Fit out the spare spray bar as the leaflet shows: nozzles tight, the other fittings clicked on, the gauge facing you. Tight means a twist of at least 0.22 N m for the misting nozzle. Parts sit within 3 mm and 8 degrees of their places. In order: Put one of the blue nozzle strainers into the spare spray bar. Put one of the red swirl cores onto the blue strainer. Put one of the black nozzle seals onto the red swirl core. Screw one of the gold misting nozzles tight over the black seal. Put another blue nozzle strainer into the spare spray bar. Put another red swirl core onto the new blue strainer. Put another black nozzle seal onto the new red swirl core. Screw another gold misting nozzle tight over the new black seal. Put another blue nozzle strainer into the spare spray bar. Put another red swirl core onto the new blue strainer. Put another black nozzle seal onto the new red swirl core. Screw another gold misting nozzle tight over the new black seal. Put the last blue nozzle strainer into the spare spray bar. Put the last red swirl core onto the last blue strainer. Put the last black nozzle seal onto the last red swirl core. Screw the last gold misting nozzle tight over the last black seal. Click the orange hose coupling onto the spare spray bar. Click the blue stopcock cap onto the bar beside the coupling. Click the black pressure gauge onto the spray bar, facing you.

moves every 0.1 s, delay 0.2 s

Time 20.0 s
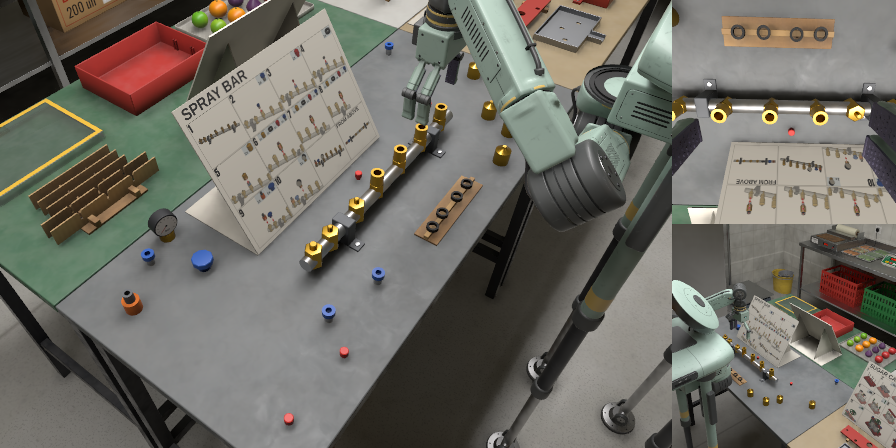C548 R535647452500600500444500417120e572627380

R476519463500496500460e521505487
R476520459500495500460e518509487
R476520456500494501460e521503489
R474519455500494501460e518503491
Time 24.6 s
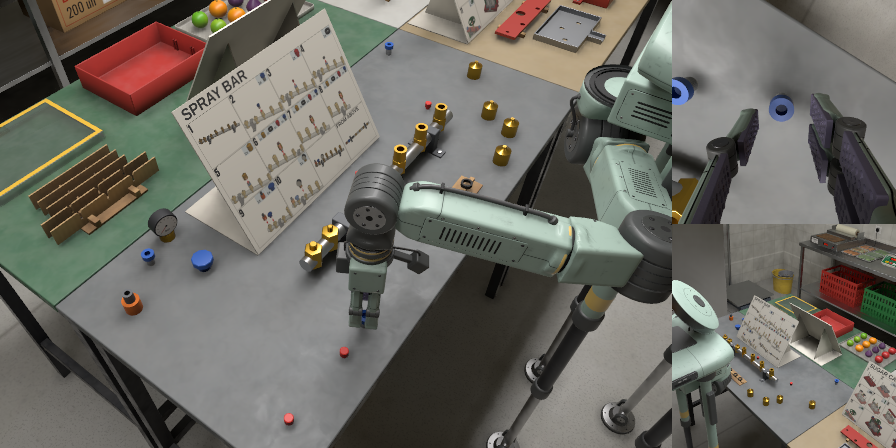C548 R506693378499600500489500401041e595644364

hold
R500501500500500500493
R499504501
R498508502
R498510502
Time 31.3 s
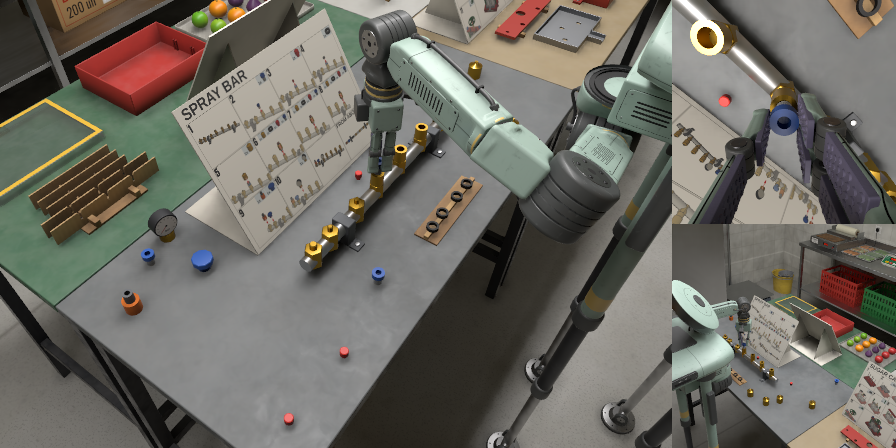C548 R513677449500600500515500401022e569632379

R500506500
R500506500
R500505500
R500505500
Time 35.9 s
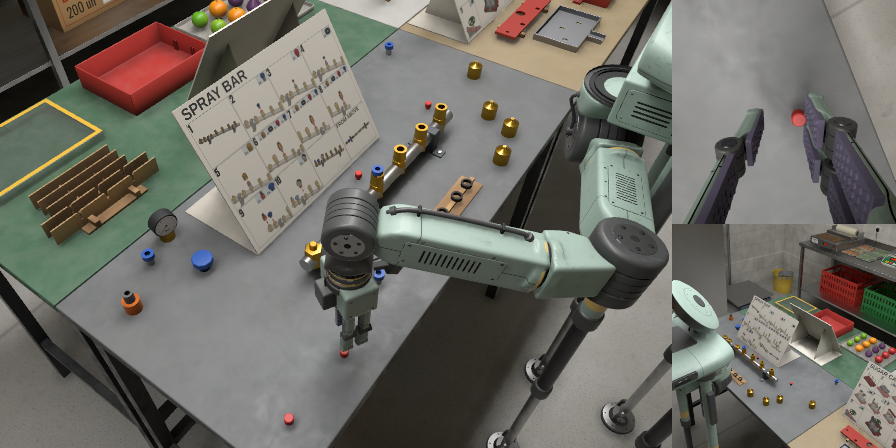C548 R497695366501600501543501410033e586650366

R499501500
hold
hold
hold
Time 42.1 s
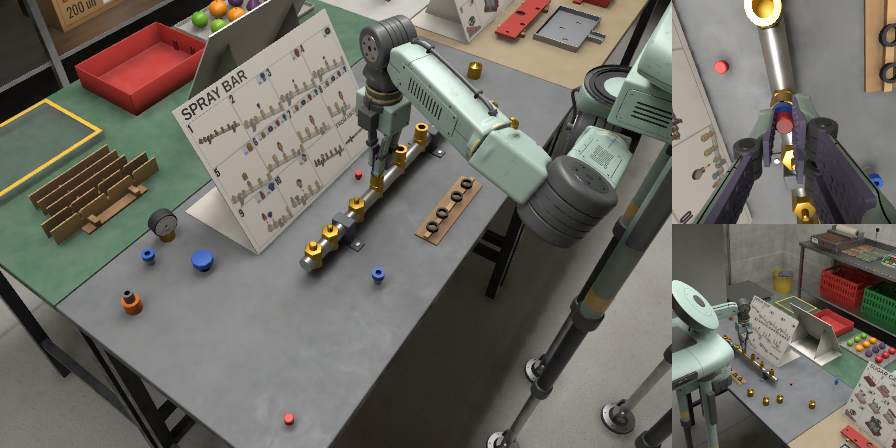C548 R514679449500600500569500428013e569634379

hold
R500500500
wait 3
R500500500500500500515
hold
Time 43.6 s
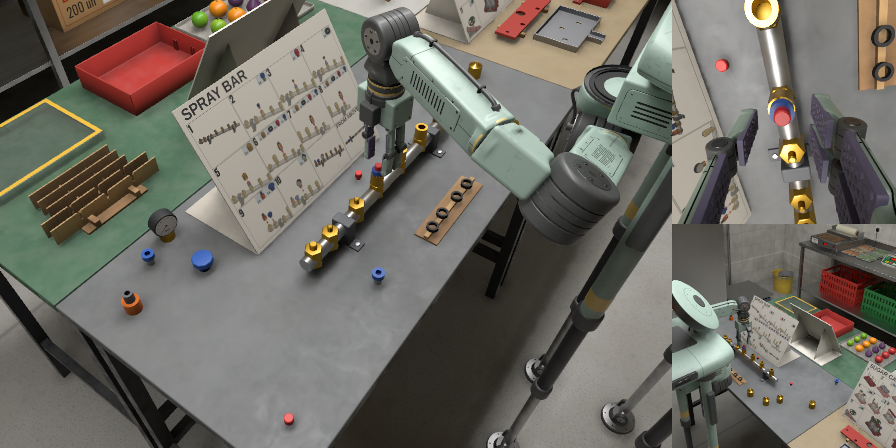C548 R516673448500600500570500429042e570631379

R531503475500496499500e536504480
R534512475500495499500
R533519477500494500500
R529526480500494500500
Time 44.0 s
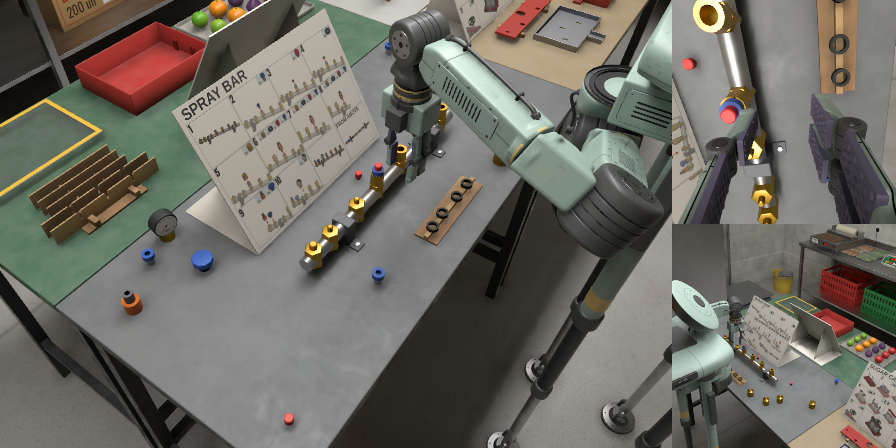C548 R528673439500600500574500433042e584633371

R523530483500495499500
R517536488500496499500e522517490
R512537493500496499500
R507531496500496499500
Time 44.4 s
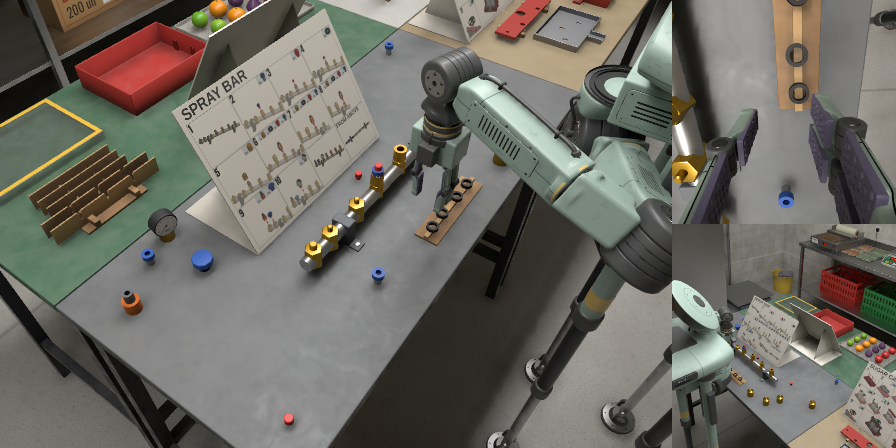C548 R538686432500600500579500439042e597641365

R503522497e501519496
R501511499e498516497
R500504500
hold
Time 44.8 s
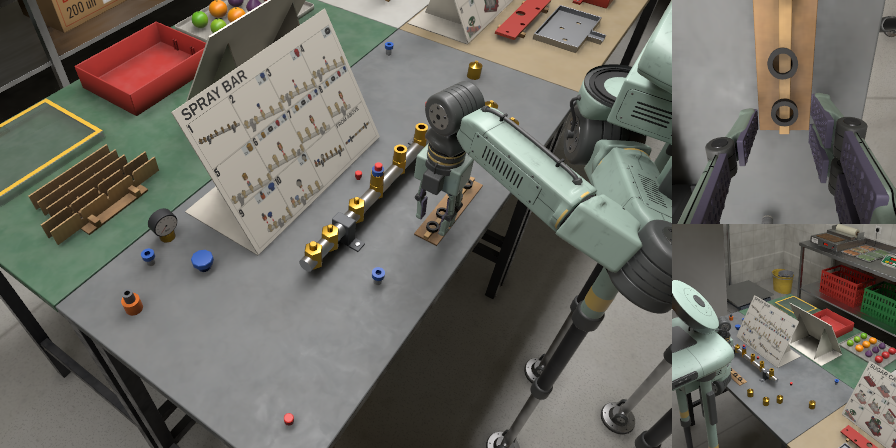C548 R540696430501600500581500442042e599648363

hold
R500503499500500500493
R500507499
R500509500
R500508501
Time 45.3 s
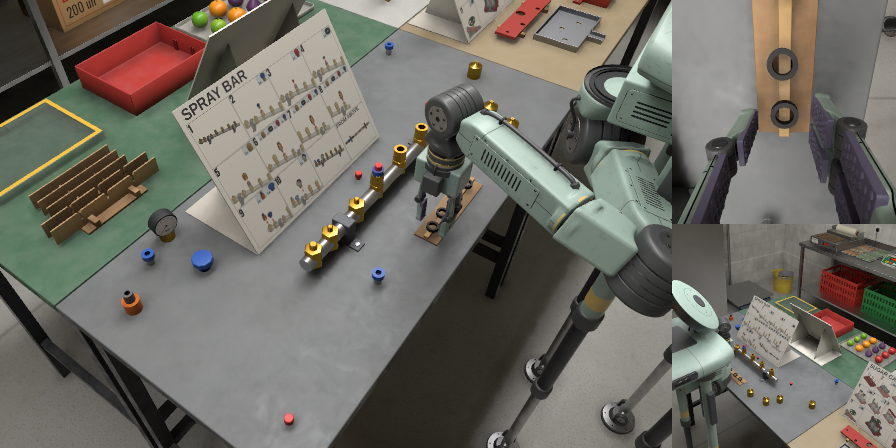C548 R540697430501600500581500442041e599650363

hold
hold
R500500500
R500500500500500501483
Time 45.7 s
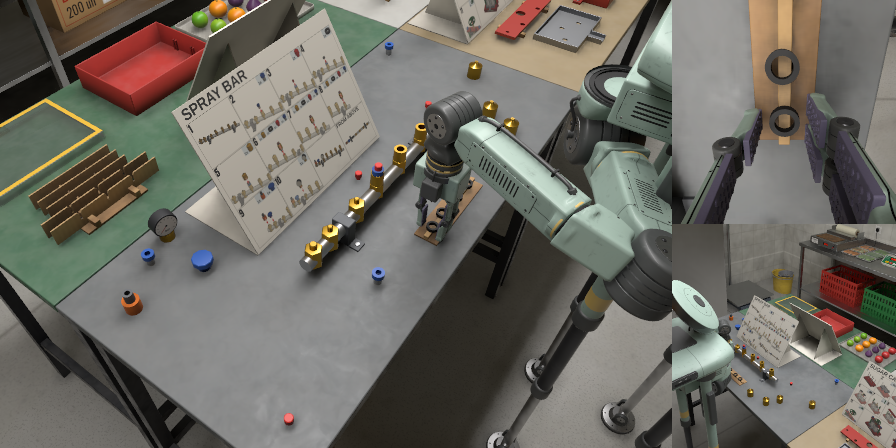C548 R540700430501600500581500442035e598651362

R500501500
hold
hold
hold
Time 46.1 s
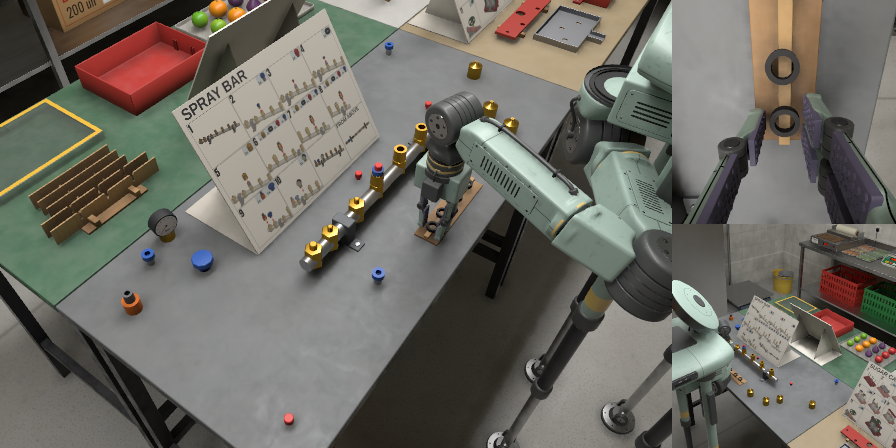C548 R540700430500600500581500442023e599651362

hold
R500500500500500500495
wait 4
R500490501
R500479501
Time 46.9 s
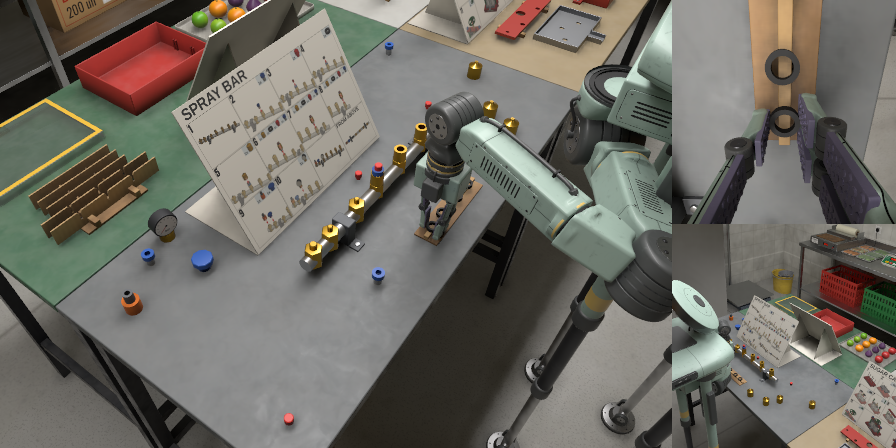C548 R540700430500600500581500442022e599651362

R497468502499498499500
R494463505500496499500e491475507
R487463510500495500500
R480466514500495500500
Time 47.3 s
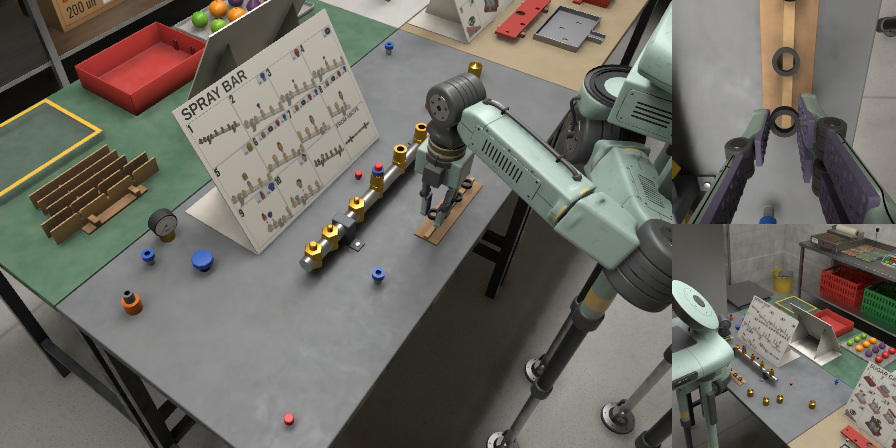C548 R539688431500600500583500444022e596644364

R473470519500494500500
R468475522500494500500
R465478523500494500500e465477523
R465482523500495501500e468480524
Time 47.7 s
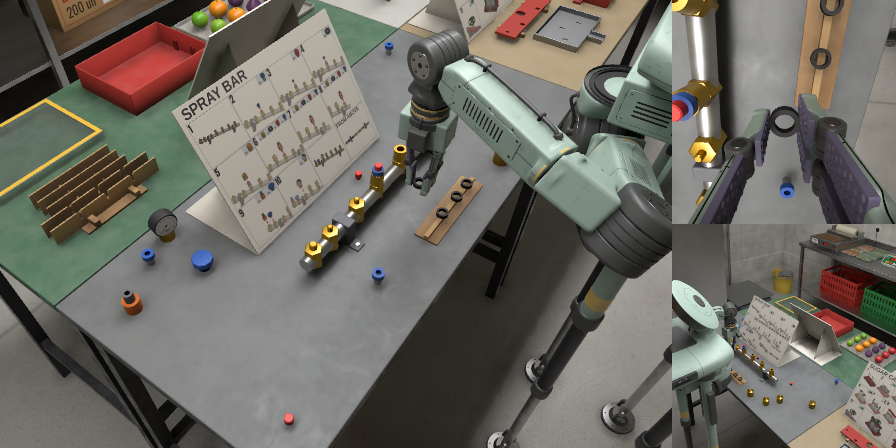C548 R528674439501600500587499451022e584633371

R468487521500496501500
R475495517500497501500e474499515
R485503510e482506507
R494510504
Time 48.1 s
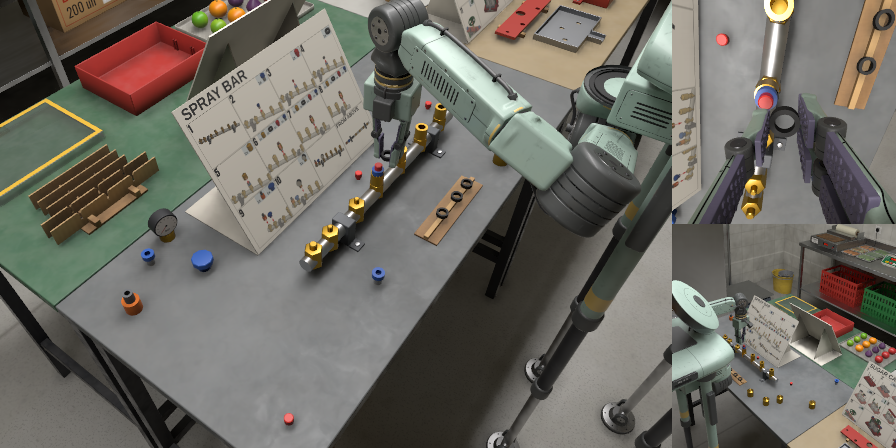C548 R515669448501600500590499457022e571628380

R499508501
hold
hold
hold
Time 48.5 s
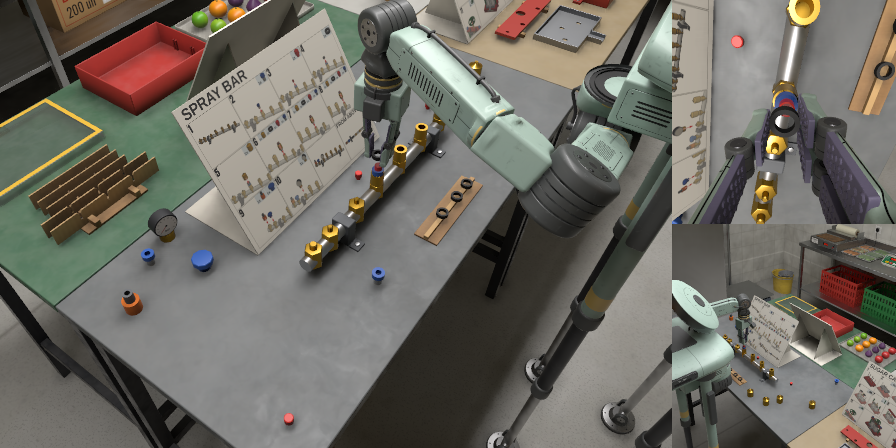C548 R513671449500600500590500457022e568630381

R501502499
R501504499
R501505500
R501505500
R501506500
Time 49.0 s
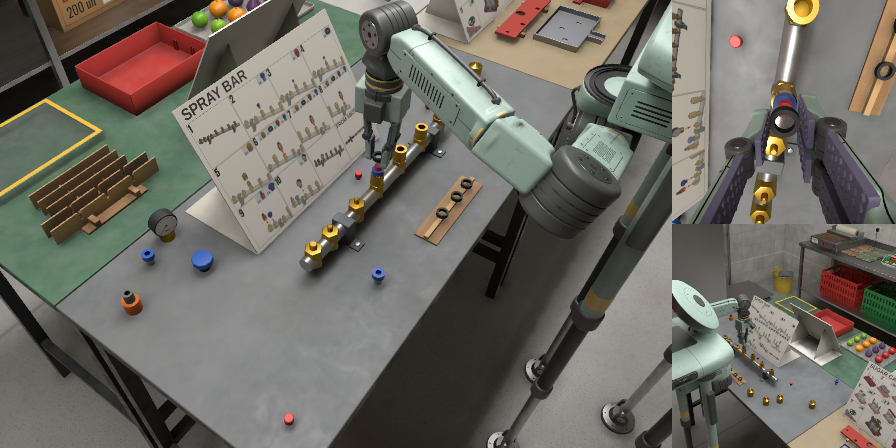C548 R514673449500600500590500457022e569630380

R500506500
R500506500
R500506500
R500506500
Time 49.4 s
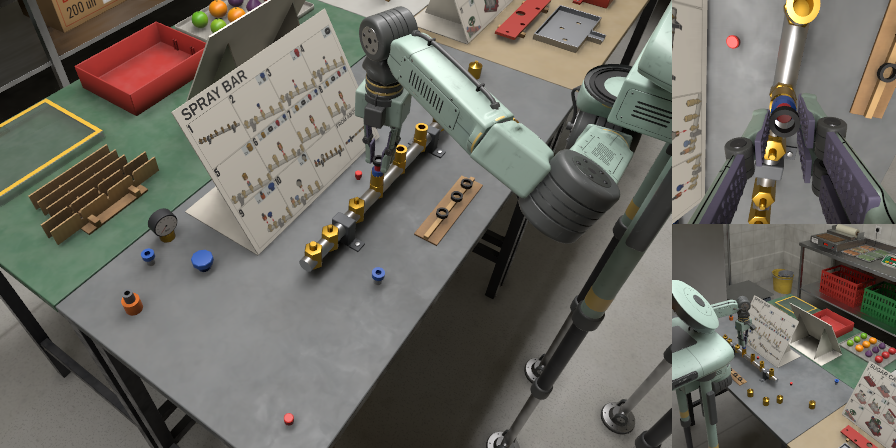C548 R514675449500600500590500457022e569632380

R500506500
R500506500
R500505500
R500505500
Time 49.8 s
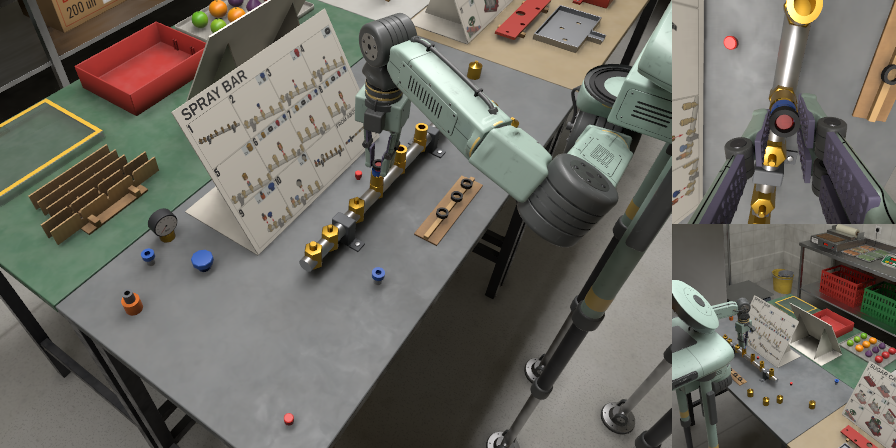C548 R514678449500600500590500457022e568633379

R500506500
R501505500
hold
hold
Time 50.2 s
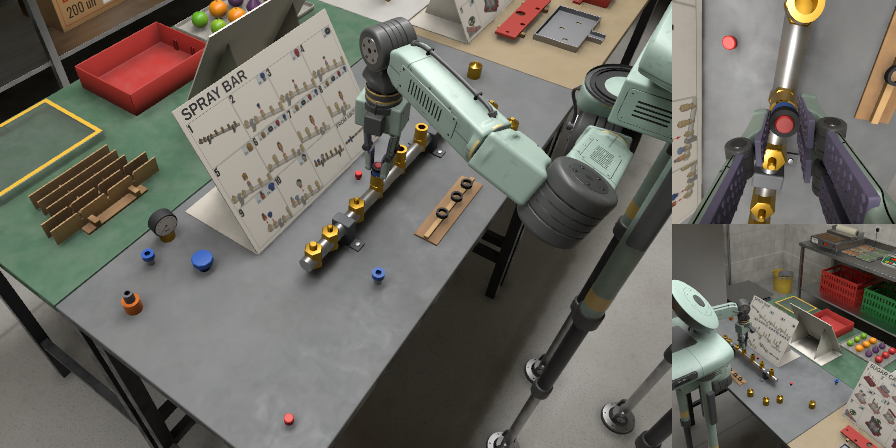C548 R514679449500600500590500457022e568634379

R499501500500500500500
hold
hold
hold
R500500500
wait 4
R500500500500500500515
hold
hold
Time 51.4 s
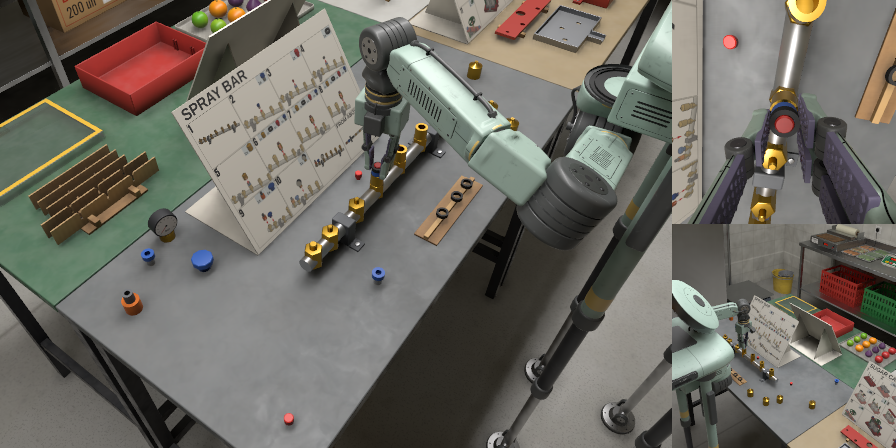C548 R514679449500600500590500457022e568634379

hold
hold
hold
R502496501500500500515
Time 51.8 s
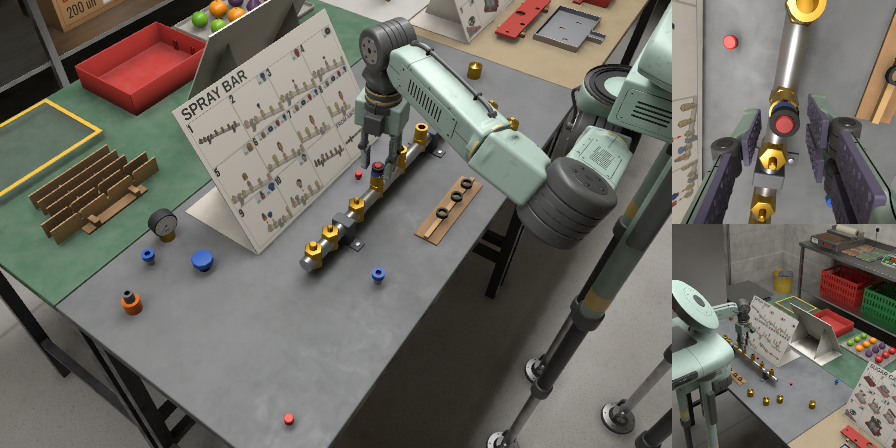C548 R514679449500600500590500457037e568634379

R505490503
R511486510500502499500
R519486521500504499500
R527490530500507500500
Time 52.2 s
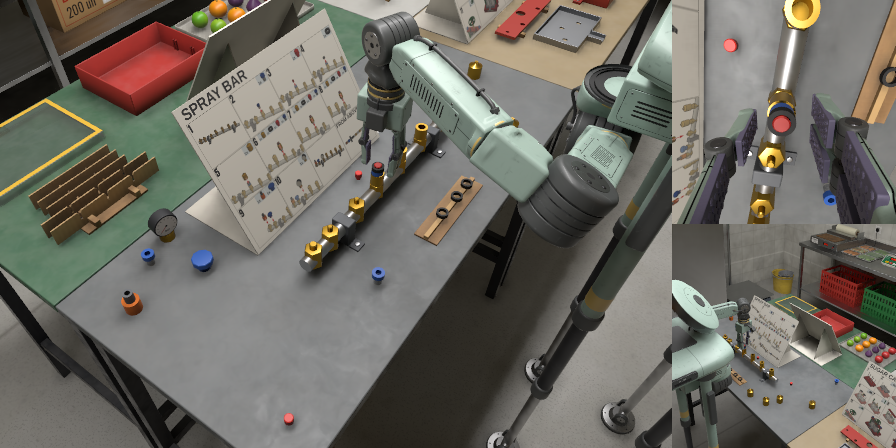C548 R516675451500600500590500456052e568632380

R534496536500508500500e493489510
R536501537500509500500e491489512
R537501538500510499500e486492515
R539502540501511499500e474506519
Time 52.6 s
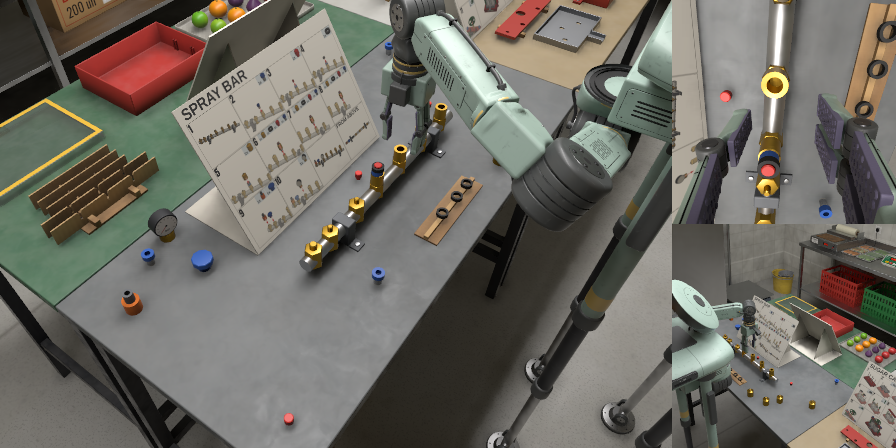C548 R529673465500600499584500446052e565627384

R539504542501512499500e470507523
R539505540501512499500
R540504539500512500500
R539504538500512500500e472496534
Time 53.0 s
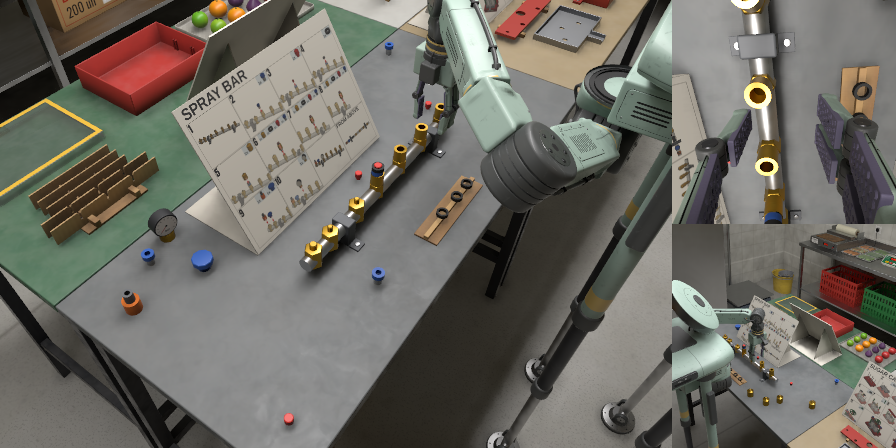C548 R546674482500600500574500433052e555627393

R539505540501513499500e466503543
R537506540501512499500e471498546
R537507540501511499500e474498553
R539508541501511499500e474503559
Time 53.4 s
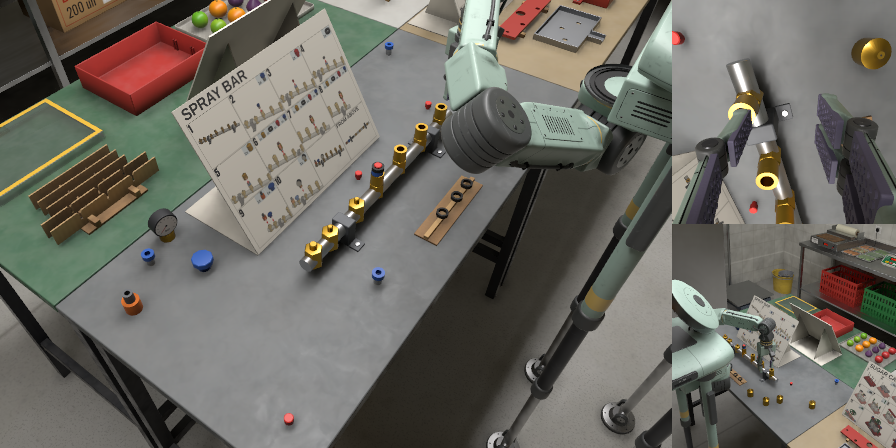C548 R562676498500600499561500421052e543625411

R537510538501510499500e479504558
R534514534501509499500e481510558
R528520528501507500500e486512549
R520524521501506500500
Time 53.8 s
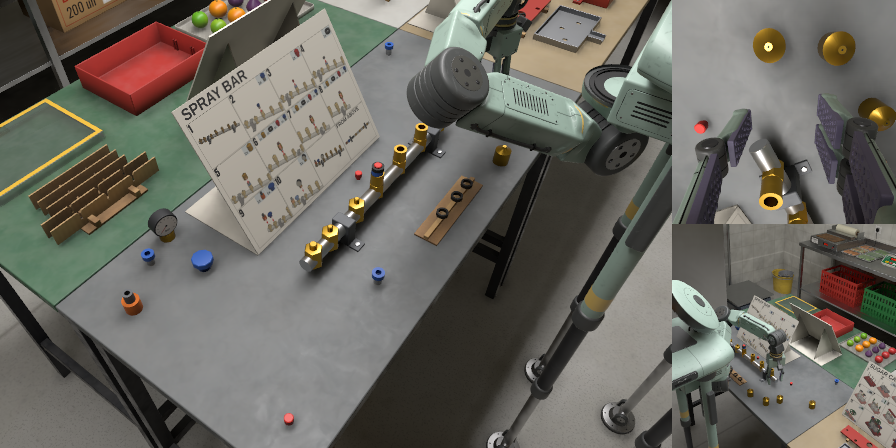C548 R578681515500600499548499413052e534626436

R510524513500505499500
R504518507
R501509503501501500500
hold
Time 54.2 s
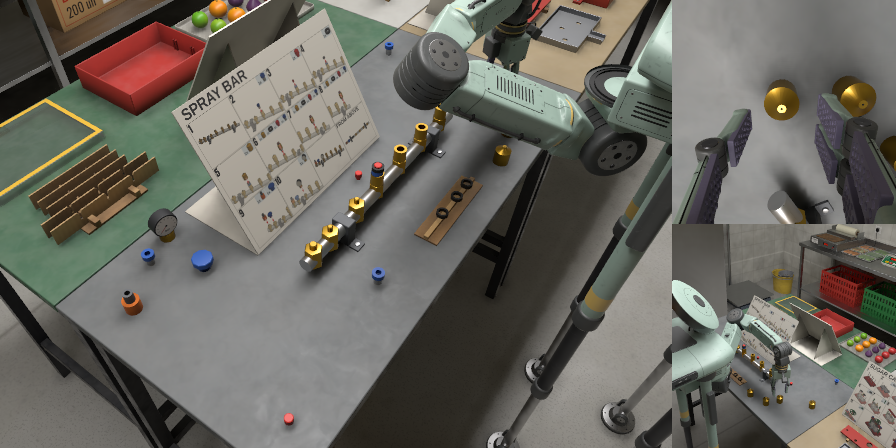C548 R584690521501600499542499409052e531630448

hold
hold
R500510499
R501519498500500500493
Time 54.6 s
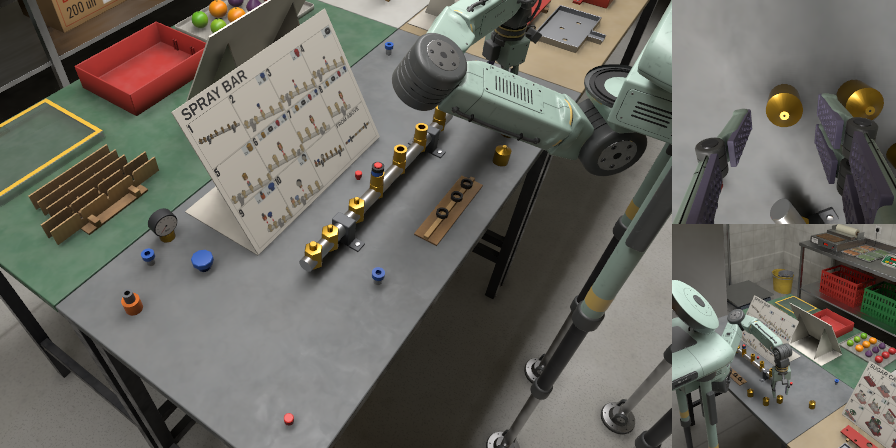C548 R584691521500600500542500409052e531630448

R500524498
R500522499
R500514499
hold
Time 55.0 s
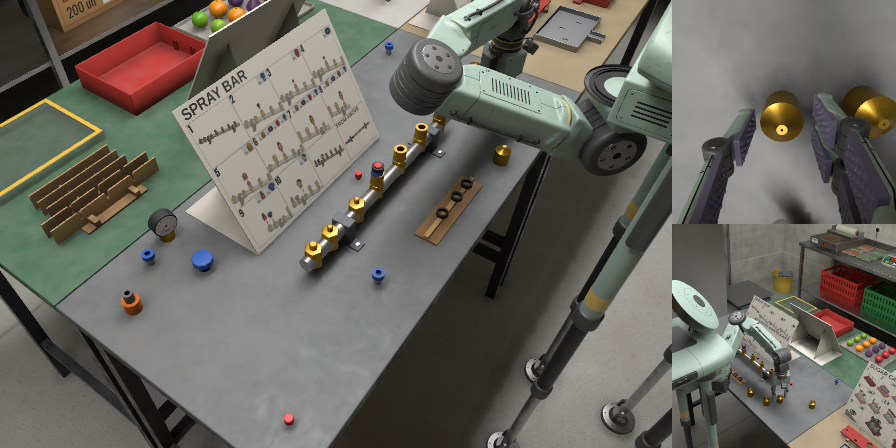C548 R584700520500600500542500409045e530633449

hold
R500500500500500500479
hold
hold
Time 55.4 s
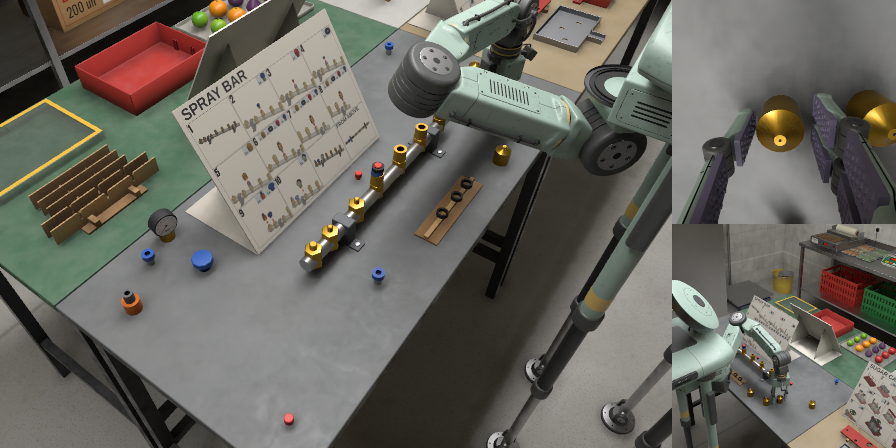C548 R584701520500600500542500409044e529634449

hold
hold
hold
hold
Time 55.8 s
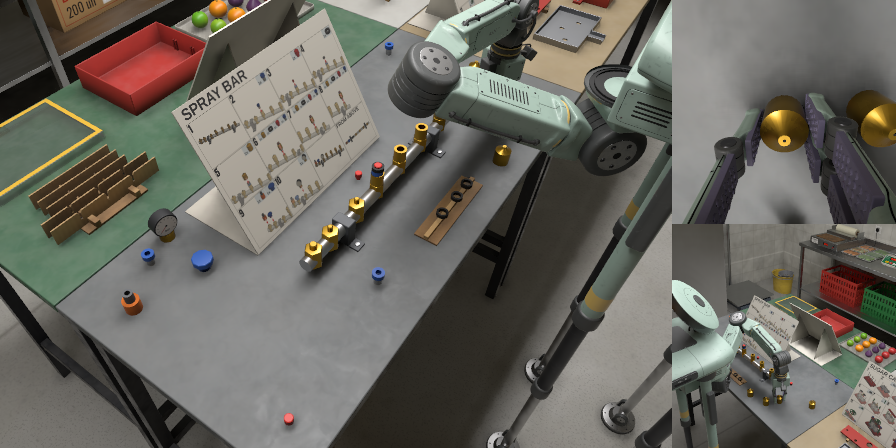C548 R584701520500600500542500409033e529634449

hold
hold
hold
R498488499500499500500
R497476498500498500500
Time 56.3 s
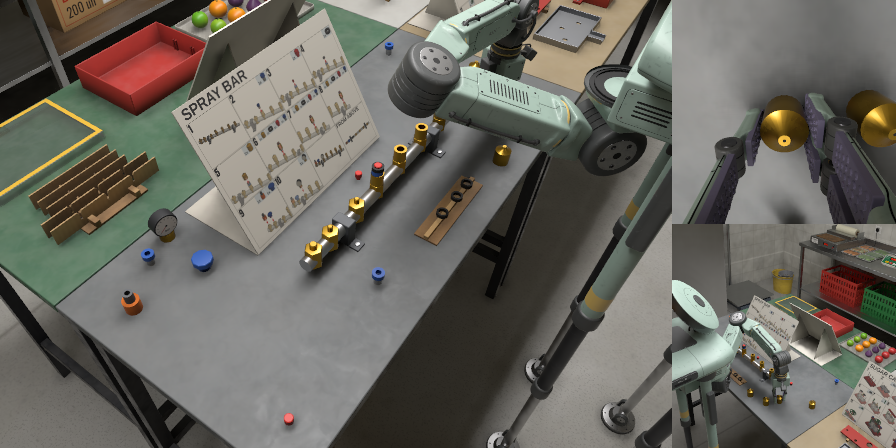C548 R584701520500600500542500409033e529634449

R495467496500494500500
R491463492500490500500
R484465483500487500500
R476470475500485500500e510492458
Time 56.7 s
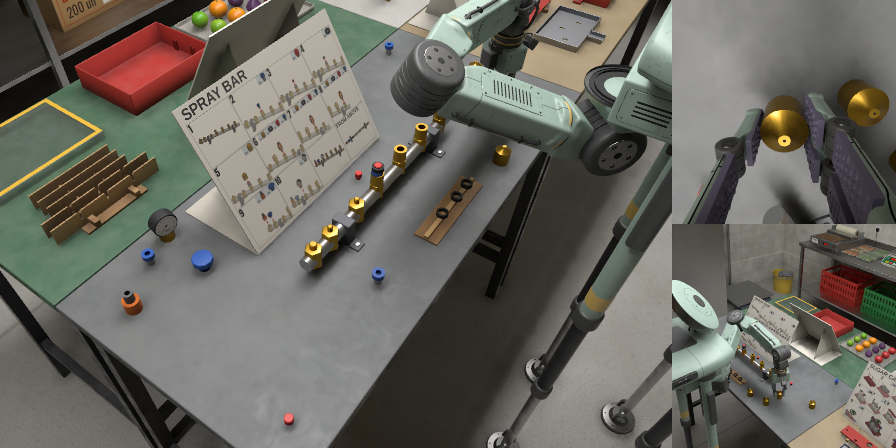C548 R583690519500600500548500412033e531629443

R470476470499483500500e512496451
R468482468499482500500e514501452
R468488468499481500500e514505453
R469492466499480500500e517505454
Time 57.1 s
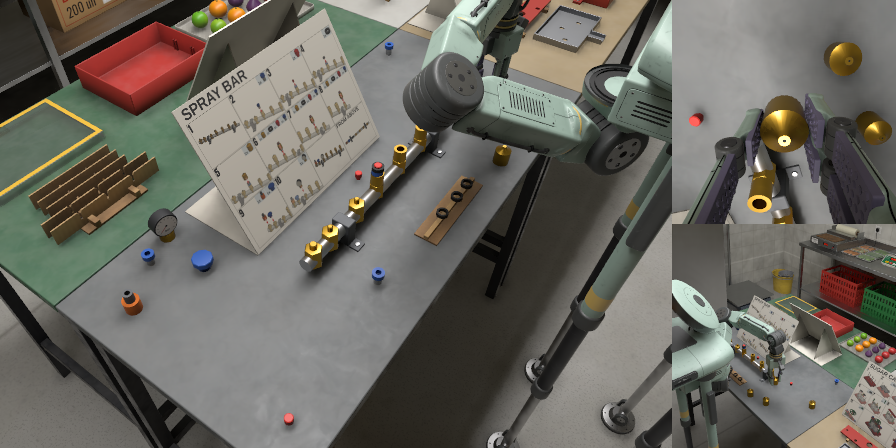C548 R572678508500600501566500425033e536628423

R469494466499481500500
R468493467500481500500
R468493468500481500500e530493462
R470494469499481500500e533486466
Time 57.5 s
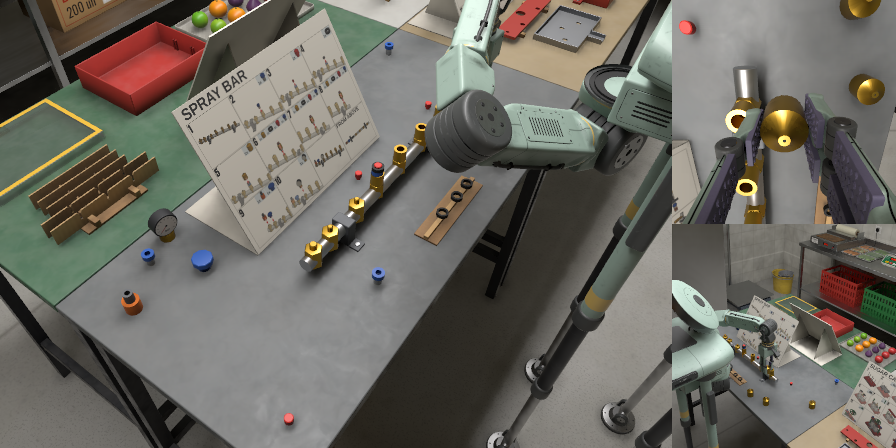C548 R558674494501600500585500447033e544631404

R470493469499481501500e528492472
R469492470499480501500e523498476
R469493470499481500500
R470494470499481500500
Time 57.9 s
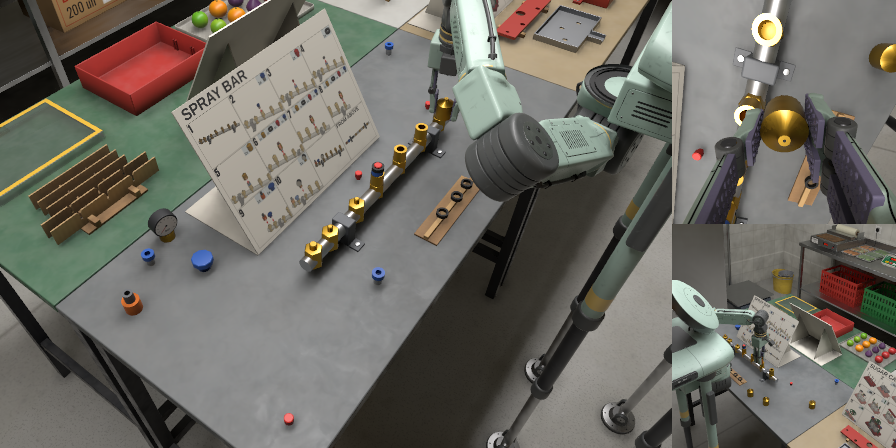C548 R545671481501600500596500473033e556628391

R468493468500481501500
R466492466500481501500
R464491464500481500500
R462491462499482500500
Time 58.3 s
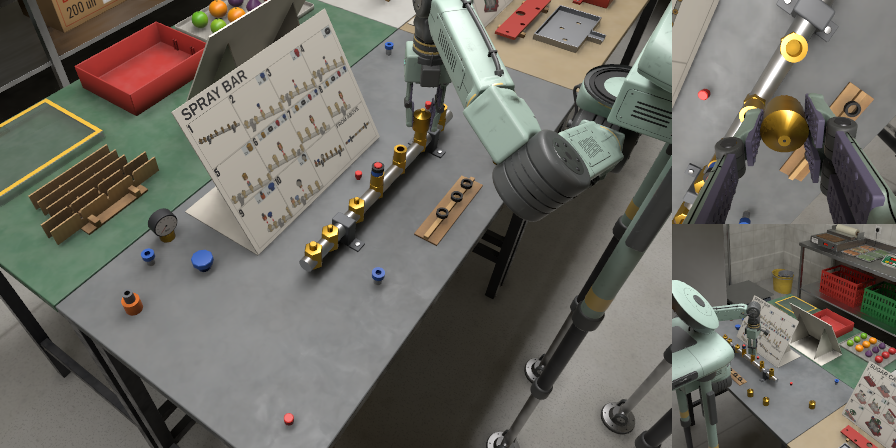C548 R532668467501600500600499501033e563629384

R466494465499485501500e510498494
R471499471499488501500e507498496
R481507482499493501500
R491512494500497501500
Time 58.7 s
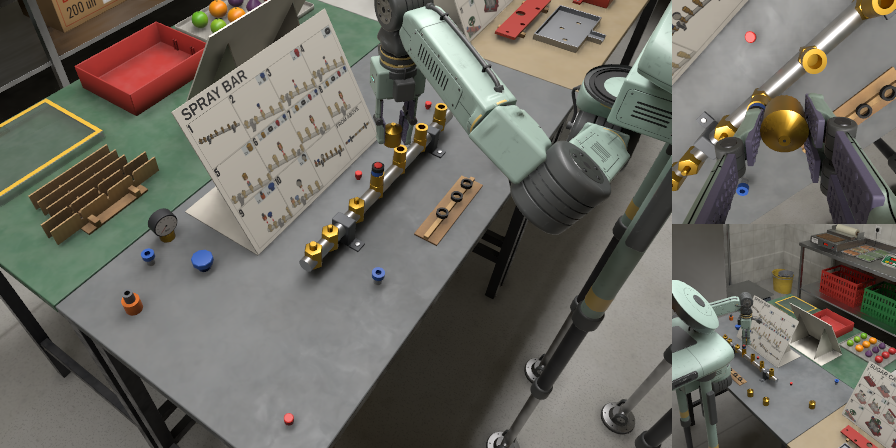C548 R517665452501600500597499526033e567629381

R498509500
hold
R500500500
hold
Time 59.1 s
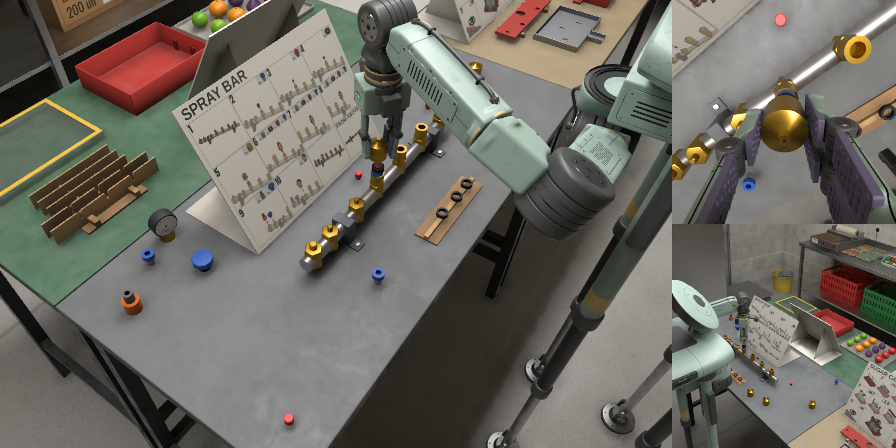C548 R513669449500600500595500531033e568631380

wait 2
R501500500
R501503500
R501505500
R501506500
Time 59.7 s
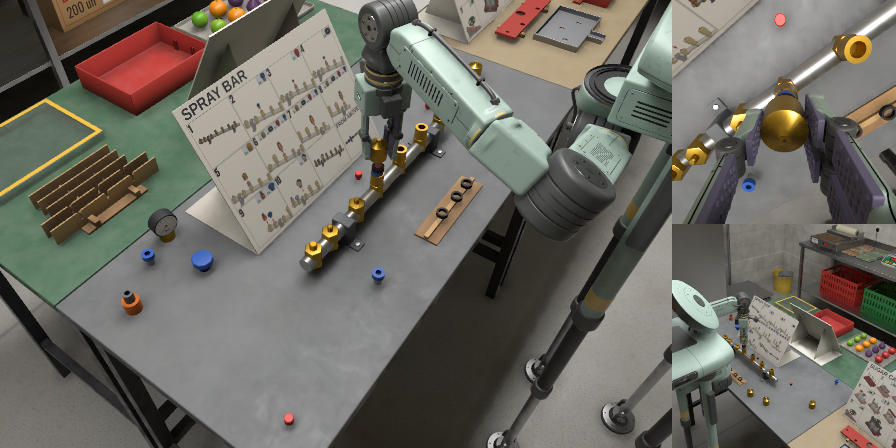C548 R513670449500600500595500530033e568632380

R501505500
R501505500
R501505500
R500505500
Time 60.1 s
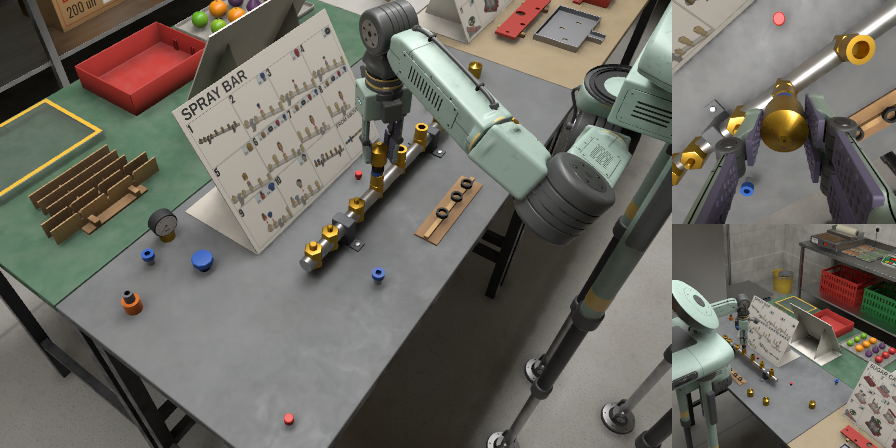C548 R514672449500600500595500530033e568633380

R500505499
R500505500
R500505500
R500505500
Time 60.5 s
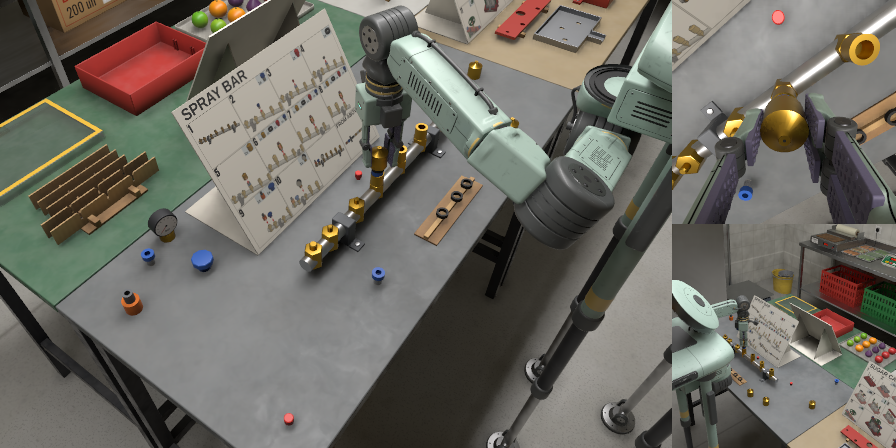C548 R514674449500600500595500530033e568634379

R500505500
R500505500
R500505500
R500505500
